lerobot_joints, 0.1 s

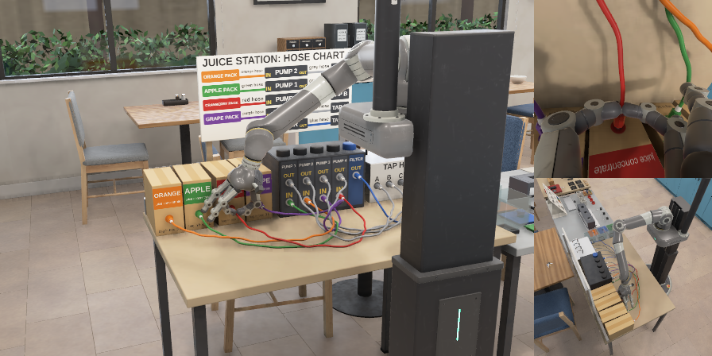R joints 12 92 56 94 -118 45 -19, 562 351 851, 16 29 -95, -18 95 26, 0, tips 0 -15 158, 30 96 176, 0 8 160, -30 95 176. Torso joints 982. Base. Camera -1181 764 1508, 92 -28 -29, -30 -96 -2
{"j1.pos": 11.6, "j2.pos": 91.6, "j3.pos": 55.8, "j4.pos": 93.6, "j5.pos": -117.7, "j6.pos": 45.2, "j7.pos": -19.2, "grip.pos": 0, "thumb_x.pos": 0.0, "thumb_y.pos": -15.0, "thumb_z.pos": 158.1, "index_x.pos": 30.3, "index_y.pos": 95.8, "index_z.pos": 175.7, "middle_x.pos": 0.0, "middle_y.pos": 8.5, "middle_z.pos": 159.9, "ring_x.pos": -30.3, "ring_y.pos": 95.2, "ring_z.pos": 175.8, "t1.pos": 982.1, "forward.pos": 0.0, "left.pos": 0.0, "turn_left.pos": 0.0}

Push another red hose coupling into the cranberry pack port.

{"j1.pos": 11.4, "j2.pos": 91.4, "j3.pos": 56.0, "j4.pos": 93.0, "j5.pos": -117.0, "j6.pos": 45.2, "j7.pos": -20.2, "grip.pos": 0, "thumb_x.pos": 0.0, "thumb_y.pos": -5.0, "thumb_z.pos": 153.1, "index_x.pos": 30.3, "index_y.pos": 102.9, "index_z.pos": 172.2, "middle_x.pos": 0.0, "middle_y.pos": -5.0, "middle_z.pos": 152.4, "ring_x.pos": -30.3, "ring_y.pos": 102.3, "ring_z.pos": 172.3, "t1.pos": 982.2, "forward.pos": 0.2, "left.pos": 0.0, "turn_left.pos": 0.0}
